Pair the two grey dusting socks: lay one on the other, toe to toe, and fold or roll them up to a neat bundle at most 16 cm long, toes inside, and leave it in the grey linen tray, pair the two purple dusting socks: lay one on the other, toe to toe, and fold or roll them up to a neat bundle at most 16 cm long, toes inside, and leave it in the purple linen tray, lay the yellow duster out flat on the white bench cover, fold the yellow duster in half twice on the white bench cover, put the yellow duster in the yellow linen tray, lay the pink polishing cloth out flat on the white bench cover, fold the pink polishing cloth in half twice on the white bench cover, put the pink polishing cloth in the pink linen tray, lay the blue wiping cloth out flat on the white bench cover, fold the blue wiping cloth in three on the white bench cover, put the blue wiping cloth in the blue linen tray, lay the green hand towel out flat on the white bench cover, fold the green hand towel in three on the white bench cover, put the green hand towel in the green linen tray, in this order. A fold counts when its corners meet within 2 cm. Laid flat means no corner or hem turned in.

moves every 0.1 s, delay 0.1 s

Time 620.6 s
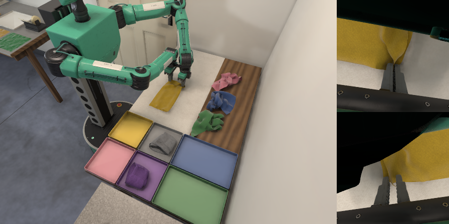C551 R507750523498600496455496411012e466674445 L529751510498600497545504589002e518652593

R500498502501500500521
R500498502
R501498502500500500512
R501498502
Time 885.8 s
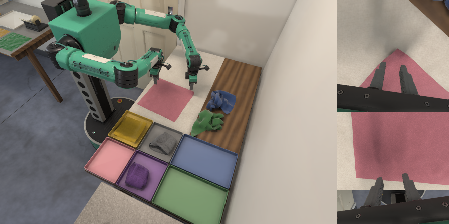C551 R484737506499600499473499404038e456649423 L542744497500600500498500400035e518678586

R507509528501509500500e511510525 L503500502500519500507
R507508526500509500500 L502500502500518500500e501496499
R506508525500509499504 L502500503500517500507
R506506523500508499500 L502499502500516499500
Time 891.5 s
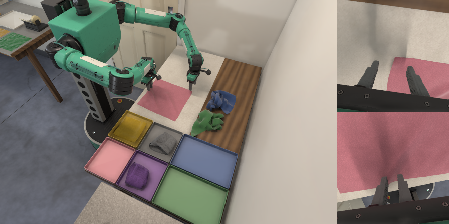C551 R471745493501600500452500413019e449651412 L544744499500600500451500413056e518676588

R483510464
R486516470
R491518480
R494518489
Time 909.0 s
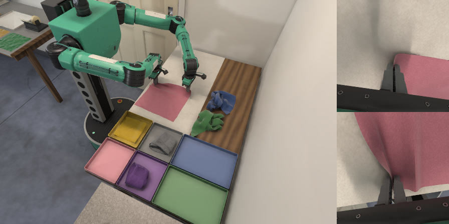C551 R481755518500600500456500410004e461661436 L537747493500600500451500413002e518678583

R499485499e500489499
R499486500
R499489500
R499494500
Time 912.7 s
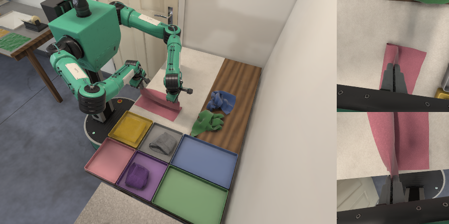C551 R461730484512597523454526415002e426648388 L515728452512597523454526415002e508667533

hold
hold
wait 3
R502495506498500501500 L503494507498500501500e504495507
R505491512496500502500 L506488512496500502500
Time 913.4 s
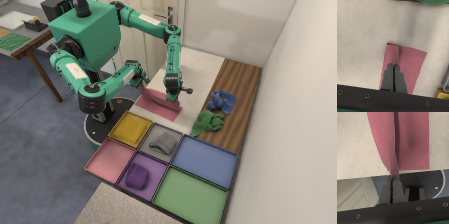C551 R461730484512597522454526415002e426648388 L515728453512597522454525415002e508667533

R509488518494500503500 L509484518494500503500
R510488522493500504500 L510484523493500504500
R512489525492500504500 L514485528493500504500
R514493528492500504500 L517488533492500504500
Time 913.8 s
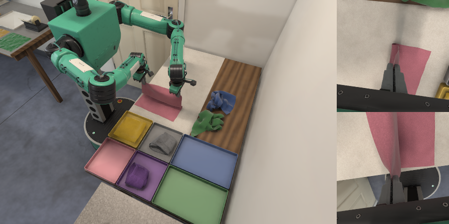C551 R465726491507599514453516413002e436643397 L519722460508599514453516413002e513664544

R517498532492500504500 L518494536492500505500
R518502533492500504500e532498546 L518499536492500505500e510505547
R514506529494500503500e525501540 L515505530494500503500
R509510521496500501500 L511509523496500502500
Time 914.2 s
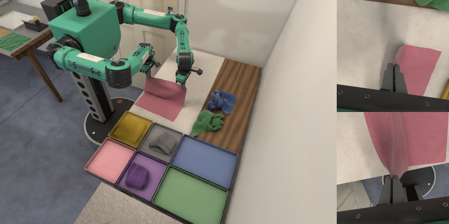C551 R472725504501600502453503412002e450641415 L527720475502600502452503412002e519666564

R505512512 L505511513
R502511505500500500500 L502511506
R500510501 L500510501
R499508500 L500509500
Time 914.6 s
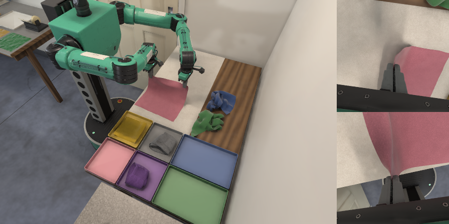C551 R475730509500600500453500412002e455643423 L529725480500600500452500412002e519668572

R499504500
R499501500 L499501500
hold
hold
hold
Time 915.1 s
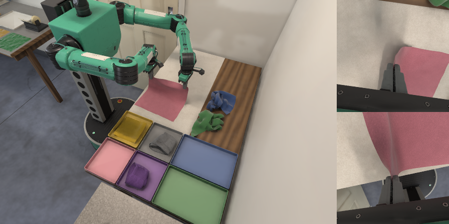C551 R475732509500600500453500412002e456645424 L529727480500600500452500412002e519670572

hold
R496496494 L496498494
R493493489501500500500 L493498488501500499500
R491491485502500499500 L489497482
R489491483502500499500 L487497479502500499500
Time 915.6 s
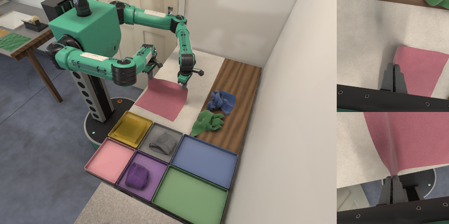C551 R473730505501600502453502412002e453644419 L527727476501600501452501412002e519670568

R488492481502500499500e485494476 L486497478503500498500
R487495479504500498500e481496472 L486498477504500497500
R487499477506500497500 L486499476505500497500
R486502476507500496500 L486501475507500496500
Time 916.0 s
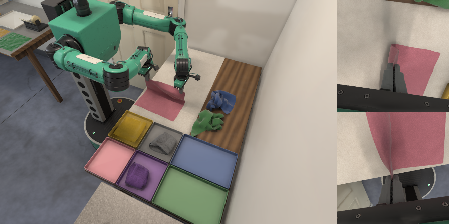C551 R468728496504600507453508412002e445642407 L522726466504600507452508412002e516669555

R487504477508500496500 L486504476508500495500e488495459
R487506480508500496500 L486506478508500495500
R488508482507500496500 L487508481507500496500
R490509485507500496500 L489509483507500496500
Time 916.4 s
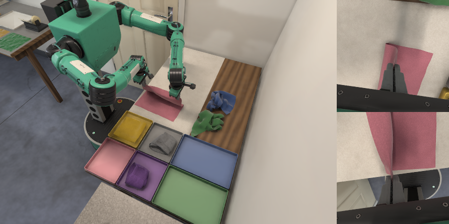C551 R463731487510598518454521414002e433647393 L517729456510598518453521414002e511667540

R492509487506500496500e475511478 L491509486506500496500
R494507489505500497500e479508483 L493507488505500497500
R496504495e488505490 L496504494503500498500
Re494503496
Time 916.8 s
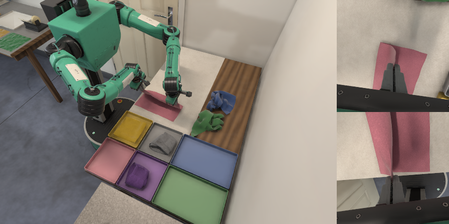C551 R461734483514596525455529416002e426650387 L514732451514596525454529416002e507667531

R500500502500500500500
hold
hold
R499499500
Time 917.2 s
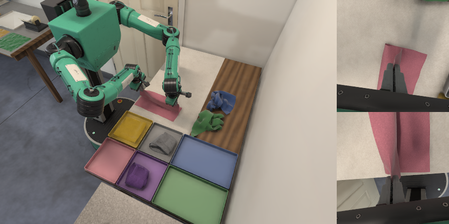C551 R461734483514596526455529416002e424651386 L514732451514596526455529416002e506668530

hold
hold
hold
R502494505498500501500 L502493506498500501500
R504489510496500502500 L505486511496500502500
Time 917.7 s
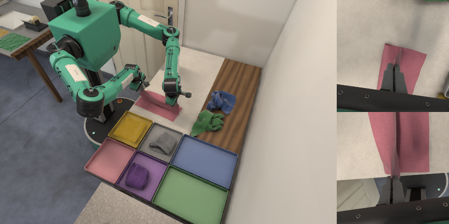C551 R461734482514596526455529416002e424651386 L514732451514596526455529416002e506668530

R507485515494500503500 L508481517494500503500
R509484518492500504500 L509481519493500504500
R511484521492500504500e531481532 L511481523492500505500
R512486525492500504500 L514482527491500505500
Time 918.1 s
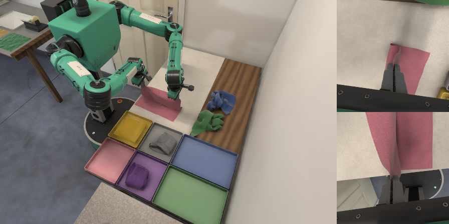C551 R464728488509598516454519413002e436643397 L517725458510598517453519414002e513666544

R515491530492500504500 L517486533492500505500
R517496533492500504500 L519492536493500504500
R516501532493500504500 L519500535493500504500e509505544
R514506528494500503500 L517506531494500504500e506506540
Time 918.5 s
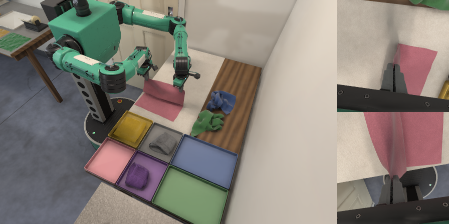C551 R470725499504600506453507412002e447640410 L524720469504600506452507412002e518666559

R510510521496500502500 L511511522496500503500
R505513513 L507514514
R501513505 L503515506
R499514500e503507505 L500516502
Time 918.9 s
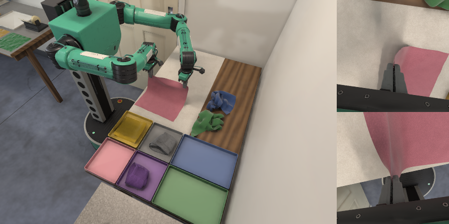C551 R475729508500600500453500412002e455643423 L530725480500600500452500412002e519669572

R498513499 L497515499
R498510499 L497512499
R499506499 L498507499
hold
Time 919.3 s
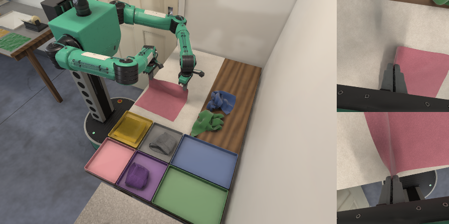C551 R475735509500600500453500412002e456645424 L529731480500600500452500412002e519672572

hold
hold
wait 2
R496497495 L495497494500500499500
R493495489501500499500 L492496488501500499500
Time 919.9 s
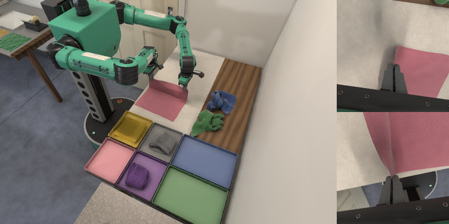C551 R475735508500600500453500412002e456646424 L530732480500600500452500412002e519672572

R490494485502500499500 L489494483502500499500
R489494482503500498500 L488494481503500498500
R489495481504500498500 L487495479504500497500
R488497480505500498500 L486497478505500497500
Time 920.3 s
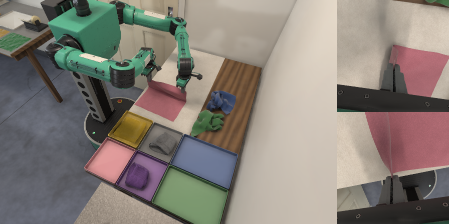C551 R472733503502600503453504412002e452644417 L526730474502600503452503412002e518671565

R487499479507500497500 L487499477507500496500e492493462
R487501478508500495500 L486501476508500495500
R488503479509500495500e470507465 L486504477509500495500
R489506481509500495500 L486506479508500495500
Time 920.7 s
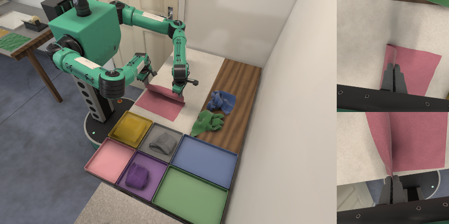C551 R466733493508599514453516413002e439647399 L520730463508599514453516413002e513669546

R490507483508500496500 L488508481508500495500
R490508486507500496500 L490509482507500496500
R492508488506500497500 L491509485506500497500
R493507490505500497500 L493508490505500497500
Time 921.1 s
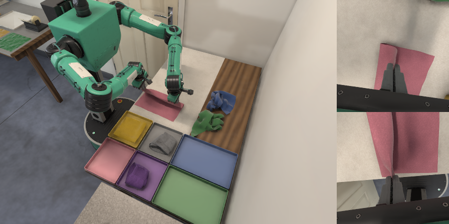C551 R463736486513596524455528415002e430650390 L516734455513596524454527415002e508670535

R496504495 L496505495
L498501499
hold
hold
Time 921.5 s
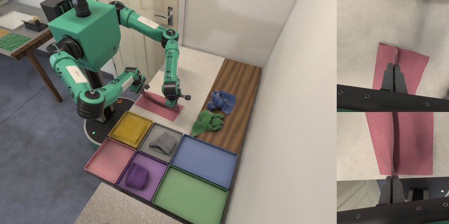C551 R461738483515595529455533417002e424654386 L514736452516595529455533417002e505671529

hold
hold
hold
R500499502
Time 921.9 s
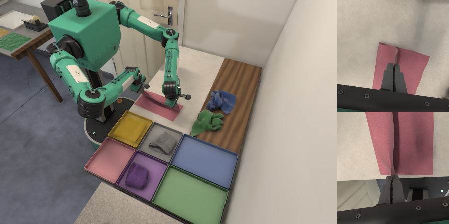C551 R461738483515595529455532417002e424653386 L514736452515595528455532417002e505671529

hold
hold
hold
R498503499502500499500 L498504498502500499500
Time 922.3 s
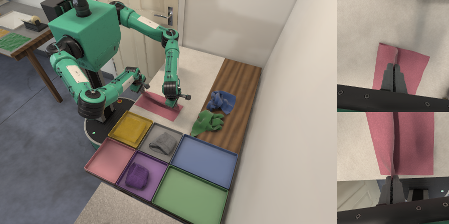C551 R461738484515595529455532417002e425653386 L514736452515595528455532417002e505671529

R497507496504500497500 L497508495505500497500
R495511492506500496500 L494512492507500496500
R494513491508500496500e475514485 L494513491507500496500
R494514492508500496500 L494515490507501496500e476506472
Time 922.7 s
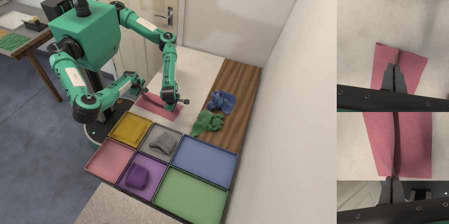C551 R460742481520591536457541420002e417658381 L512741449519591536457541420002e499673521

R494514494507500496500 L495515491507501495500
R494512495506500496500 L496513493506500495500
R494512495506500497500 L496514495506500496500
R496510495505500497500 L498511495505500497500
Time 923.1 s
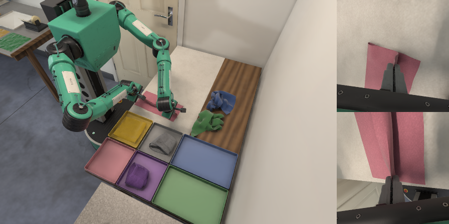C551 R458748478524586545459551424002e407664377 L511748445524586545459551424002e489676510

R498508496504500498500 L498509496503500498500
R498504499 L498505499
L499501501500501499500
hold
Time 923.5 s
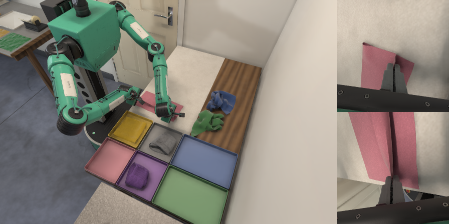C551 R457750476526584548460554426002e404666375 L510750443526584547460554426002e485678507

hold
hold
hold
L500498502
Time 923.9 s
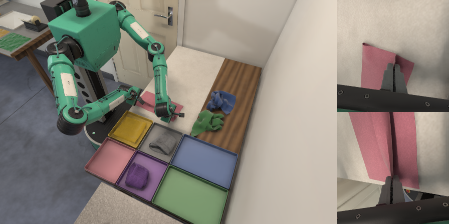C551 R457750476526584548460554426002e404666375 L510750443526584547460554426002e484678507

R500500502
hold
hold
hold
R499496501 L499495500
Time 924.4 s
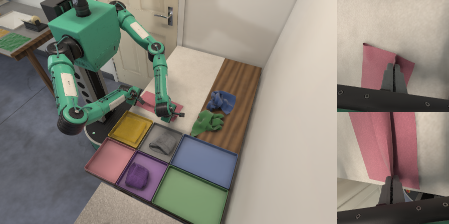C551 R457750476526584548460554426002e404666375 L510750444526584547460554426002e485678507

R499494501 L498492498
R499494502 L498491496
R499495502 L498492494
R498498501 L497495492e484511491
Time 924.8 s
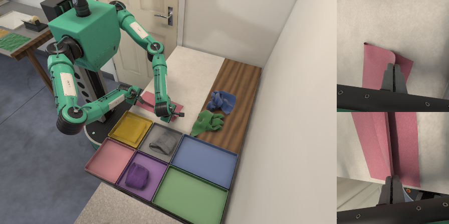C551 R457749476526584548460554426002e404665375 L510748442526584548460554426002e484677506

R496501499 L497500494e482522493
R496503499 L498504500e487520497
R497503500 Le493510498
L500500502
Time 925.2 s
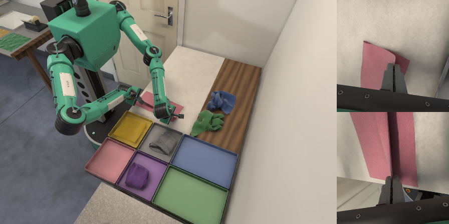C551 R457749475526584548460554426002e403665375 L509748440526584548460554426002e479684504

R498501502
hold
hold
R496502499 L500498502
R495503496500500500515 L501498503
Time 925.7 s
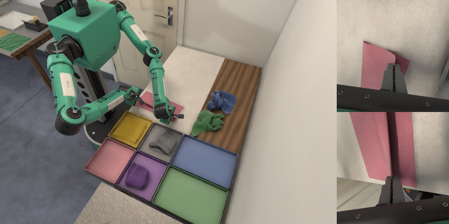C551 R456750475526584548460554426002e403665375 L509748440526584548460554426002e479684504

R496501498501500500508 L501499504
R499498502500500500508
R502497505
R503497506500500500512
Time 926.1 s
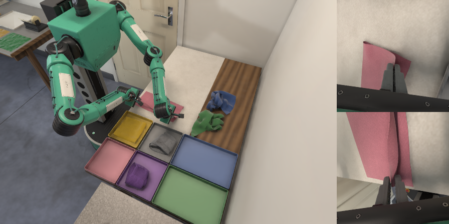C551 R455750474526584548460554426020e402665374 L509748440527584547460554426002e480684505

R502496506
R501496505 L499499502
R501497504
hold
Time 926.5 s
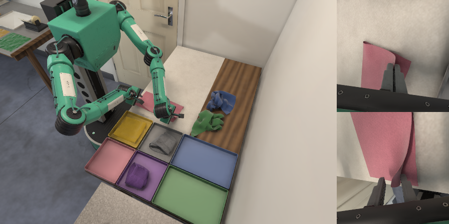C551 R456749476526584548460555426030e403665375 L509748440527584547460554426002e480684505

hold
hold
R498500499499500500500 L499500502498500502500
R496500497498500501500 L499501502495500503515
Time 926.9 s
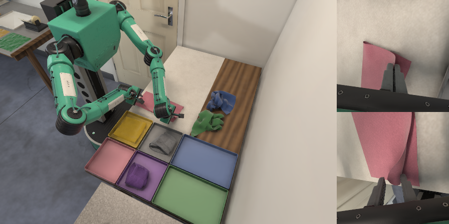C551 R457749476526584548460555426030e403666375 L509748440527584547460554426002e480684505

R495500495496500502500 L501499503496499502508
R494501492494500503500 L501497504498500500504
R494501490493500504500 L501496505500500500500
R493501489492500504500 L502496506500500500511
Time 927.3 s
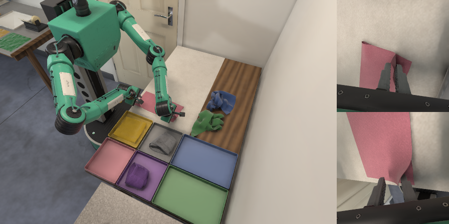C551 R455749473523587543458548423030e403663375 L510748441524587543459550424020e484685509

R494500488491500504500e507488502 L503496506
R494499487491500505500e508486503 L502497506
R494499488491500505500e508488503 L498498501497500502500
R493499489491500505500e508489503 L495498495493500504500
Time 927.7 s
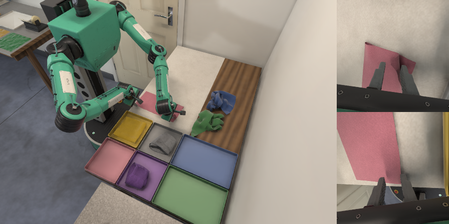C551 R453750468518593533456538418030e405659375 L511747443524587544459550424030e486685511

R493498490491500505500 L493499491491500505500
R495494490491500504500 L493499488490500506500
R495491492492500504500 L492501487489500506500
R496485494493500504500 L493498487489500505500
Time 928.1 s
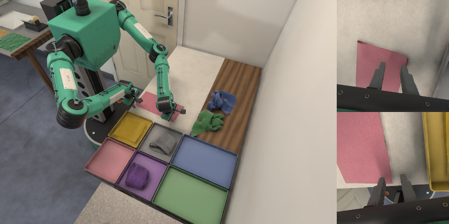C551 R450749463512597521454524415030e408655376 L509747439518593533456538419030e488685513

R497478497494500503500 L493494488490500505500
R498473499495500502500 L494489490491500505500
R499470500496500502500e503475504 L496482493492500504500
R500471501496500503500 L498476496493500504500
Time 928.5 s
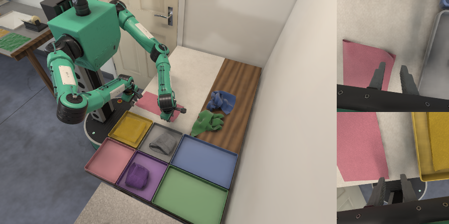C551 R449739461507599512453514413030e410645378 L506745433510598519453521414030e491686516

R500477501496500502500 L499474499495500503500
R500485502497500502500 L498477501497500502500e508490503
R499492501 L498486501
L500494502
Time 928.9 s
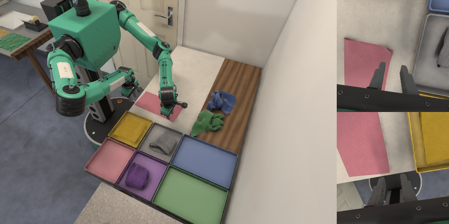C551 R449731461505600508453509412030e411640379 L505736432507599512453514413030e494684518

hold
hold
L499499501 B499500500
B491497500
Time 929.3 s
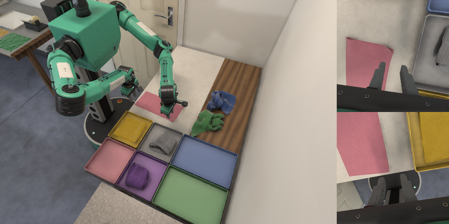C551 R449731461504600508453509412030e411640379 L505735432507599512453514413030e494683519

B477492500
B463488501
B454486500
B455486500
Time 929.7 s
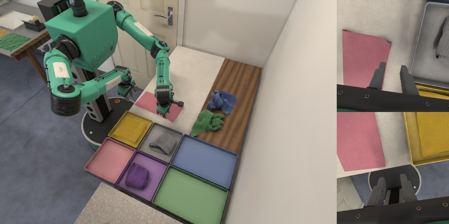C551 R438731462504600508453509412030e397640381 L494735434506599512453514413030e481683521

B463488500
B478493501
hold
hold
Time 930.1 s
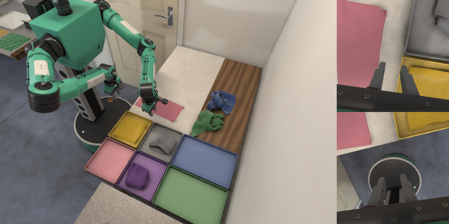C551 R424730465505600508453509412030e387640383 L480734436507599512453514413030e469683522

hold
hold
hold
hold
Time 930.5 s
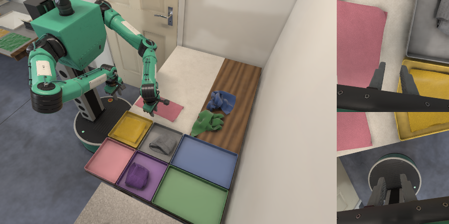C551 R425731465504600508453509412030e387640383 L481735436506599512453514413030e470683522

hold
hold
R498500502497496499504 L498498506500504500500
R496501504494493497500 L497497512500509501500
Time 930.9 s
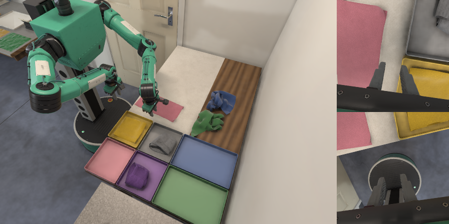C551 R425731465504600508453509412030e387640383 L481735436507599512453514413030e470683522

R496503505493491496500 L498497516499511501500
R498504505492490497500 L499498517499512501500
R498504504492489497500 L498498518500513501500
R498504505492489496500 L498497518500513502500
